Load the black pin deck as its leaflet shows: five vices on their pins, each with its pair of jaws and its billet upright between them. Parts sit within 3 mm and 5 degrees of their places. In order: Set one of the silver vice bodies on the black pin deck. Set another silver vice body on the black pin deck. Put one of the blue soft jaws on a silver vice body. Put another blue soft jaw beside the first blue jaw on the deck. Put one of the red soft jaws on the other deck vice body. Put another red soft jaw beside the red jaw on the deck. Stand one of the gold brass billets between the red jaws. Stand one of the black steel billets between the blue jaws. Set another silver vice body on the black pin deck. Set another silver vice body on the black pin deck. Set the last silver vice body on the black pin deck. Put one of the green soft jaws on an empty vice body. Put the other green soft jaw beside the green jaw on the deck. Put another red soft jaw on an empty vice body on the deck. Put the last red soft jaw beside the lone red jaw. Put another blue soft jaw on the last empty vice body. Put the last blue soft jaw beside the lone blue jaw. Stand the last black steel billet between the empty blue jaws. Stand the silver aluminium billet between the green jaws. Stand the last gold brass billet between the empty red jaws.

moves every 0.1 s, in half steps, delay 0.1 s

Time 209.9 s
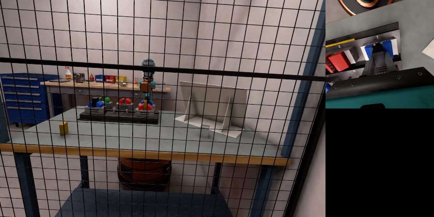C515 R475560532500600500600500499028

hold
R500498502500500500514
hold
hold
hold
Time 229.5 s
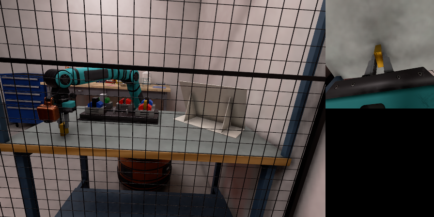C515 R384580428500600500600500509018

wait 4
R502494502
hold
hold
R502480504
R503464506
R512438517498500498500
R523422534496502496500
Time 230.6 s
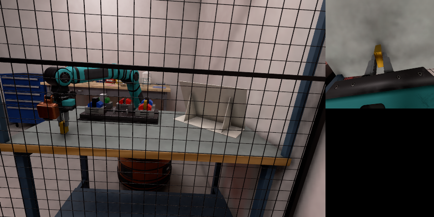C515 R384576429500600500600500509018

R539418558497502494500
R553426581497502494500
R563440593499502494500
R566450602498504494500
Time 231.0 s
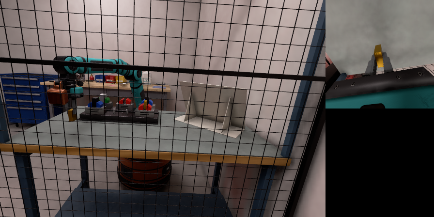C515 R392563440504600498600496508018

R564458605496504494500
R563460609497504492500
R559460610497504492500
R558462609498504492500
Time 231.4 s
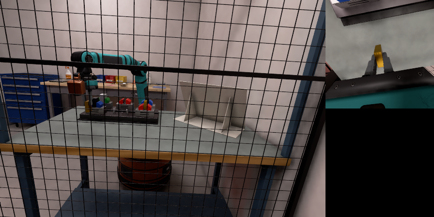C515 R404556459508600496600492505018

R556464611498504494500
R555466613498502494500
R554468614496502494500
R550468616496504492500
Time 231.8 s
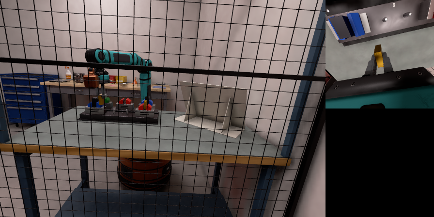C515 R414550479512599494599488503018

R546468618496504492500
R545468619498504492500
R544470619498504494500
R544470617498504494500
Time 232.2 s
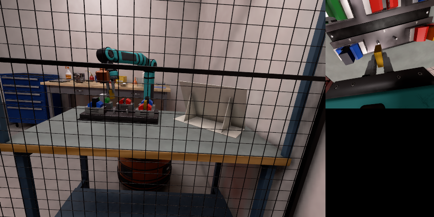C515 R422546500517598491599483501018

R543474616498502494500
R542480616498502496500
R538494608
R534508592500502500500
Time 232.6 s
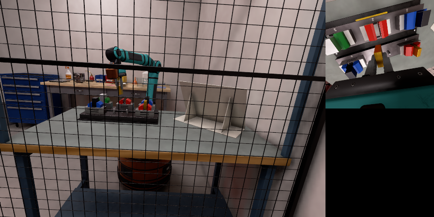C515 R430542522520597490598480500018

R522522560
R510526534
R502522514
R500516506
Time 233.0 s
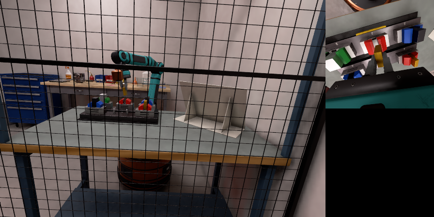C515 R434547532519598490598480499018

R500510502
R500508502
R500504502
hold
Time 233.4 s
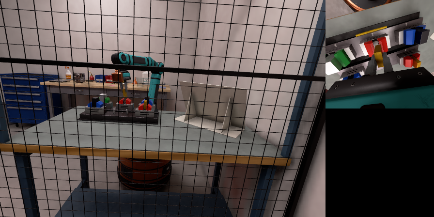C515 R434549532520598490598480499018

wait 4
R498498502
hold
hold
hold
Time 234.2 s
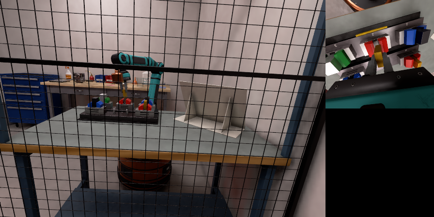C515 R434550532520598490598480499018

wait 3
R500498502
R500500502
R498504502498500498500
R498504502
R496502502
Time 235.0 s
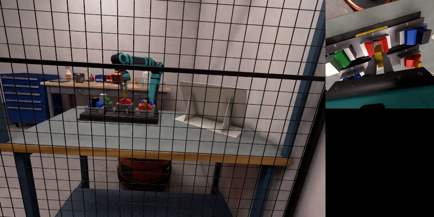C515 R434551532520597489598480499018

R496502502
R496502502500500502500
R496502502
R500502502500500506500
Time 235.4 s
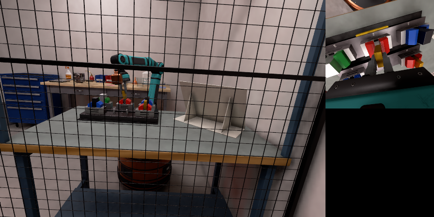C515 R433552532520597489598480499018

R504502502500500512500
R506502502500500518500
R506500502500500520500
R506500502498500518500
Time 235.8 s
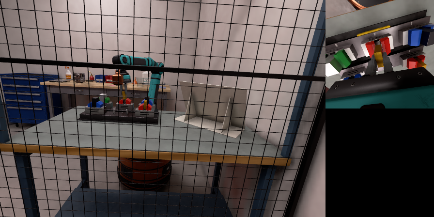C515 R434553532512599490599488499018

R508502502498500516500
R506504502498500514500
R506506502500500510500
R502508502
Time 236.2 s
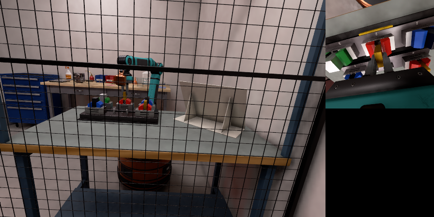C515 R435554532503599489600497499018

R502510502
R500510502
R500508502
R500508502
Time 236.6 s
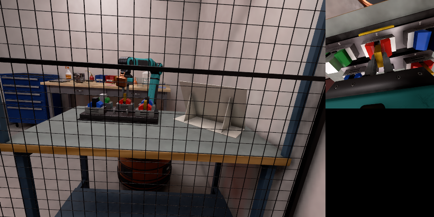C515 R435557532501599489600499499018

R500508504
R500506506
hold
R500498506502500502500
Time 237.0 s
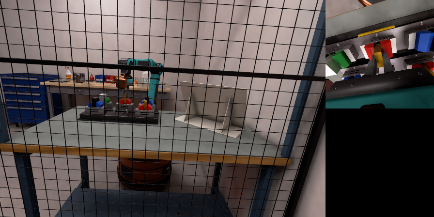C515 R435559532501599489600499499018

R500498506504500502500
R500498502508500500500
R500500500510500500500
R500502498514500500500
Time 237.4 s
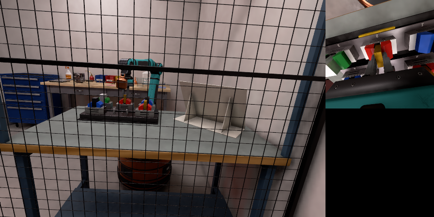C515 R435559532500600491600500499018

R500502496514500500500
hold
hold
R500496502
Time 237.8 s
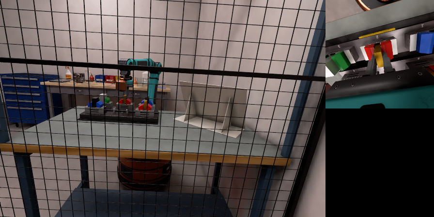C515 R435560531500600499600500499018

hold
hold
R500498502500500500514
hold
hold
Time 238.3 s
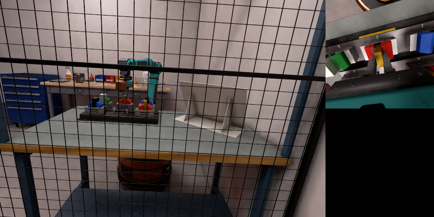C515 R435560531500600500600500499028

hold
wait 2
R500484502
R504468500
R518444494496498494500
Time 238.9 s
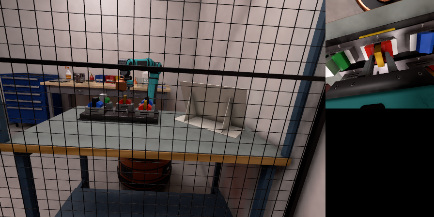C515 R435560531500600500600500499032

R540428486492494490500
R568422476488488486500
R594430467486486484518
R611444459487484482500
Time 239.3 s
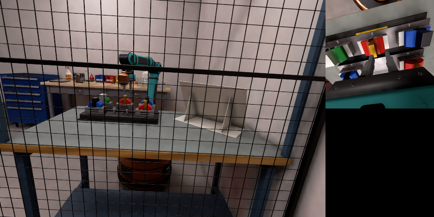C515 R441548529505600495600495503032

R619452456487482481500
R622458453488480479500
R626462453488478479500
R626464454489478478500
